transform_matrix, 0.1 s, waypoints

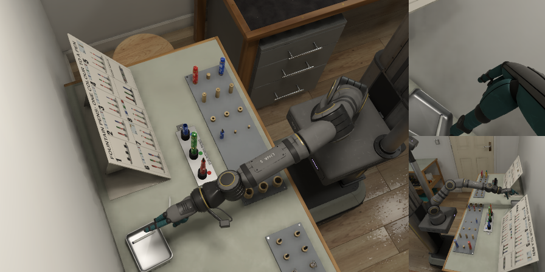R 734 177 972, 59 0 -81, 81 0 59, 57, tips 13 -8 104, 13 87 105, 6 37 62. Base. Camera 776 476 2148, -19 -39 -90, -92 38 3
matrix: 0.006 0.807 0.591 0.734 1.000 -0.005 -0.004 0.177 0.000 0.591 -0.807 0.972; gripper: 0.057; thumb: 0.013 -0.008 0.104; index: 0.013 0.087 0.105; middle: 0.006 0.037 0.062
base: 0.000 0.000 0.000

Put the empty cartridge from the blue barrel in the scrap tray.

matrix: 0.006 0.807 0.591 0.734 1.000 -0.005 -0.004 0.177 -0.001 0.591 -0.807 0.973; gripper: 0.060; thumb: 0.013 -0.010 0.104; index: 0.013 0.088 0.104
base: 0.000 0.001 0.001
